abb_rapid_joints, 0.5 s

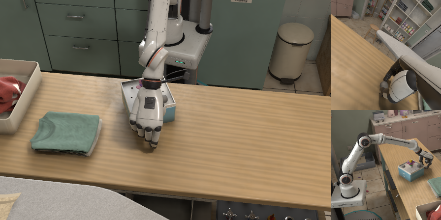R joints -14 30 83 -11 35 -6, 772 191 27, -1 -1 -100, 98 21 -1, 11, tips 21 45 176, 22 90 178, 9 64 88, -14 61 79, -31 59 72. Torso joints 397. Camera 1607 500 1087, -66 -22 -72, -32 95 1
MoveAbsJ [-13.7,29.9,83.0,-11.5,35.2,-6.1], vmax, fine, tool0;
g_MoveTo 10.6;
Set_thumb [20.6,44.8,176.3];
Set_index [21.9,89.8,177.8];
Set_middle [9.5,63.6,88.5];
Set_ring [-14.1,60.9,79.4];
Set_little [-31.4,59.1,71.8];
Set_torso [397.2];

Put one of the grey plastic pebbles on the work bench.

MoveAbsJ [-13.5,30.1,83.9,-10.1,33.9,-6.5], vmax, fine, tool0;
g_MoveTo 15.0;
Set_thumb [20.4,41.6,176.4];
Set_index [21.8,93.7,177.6];
Set_middle [9.4,63.9,89.0];
Set_ring [-14.4,61.2,80.0];
Set_little [-30.9,59.1,71.7];
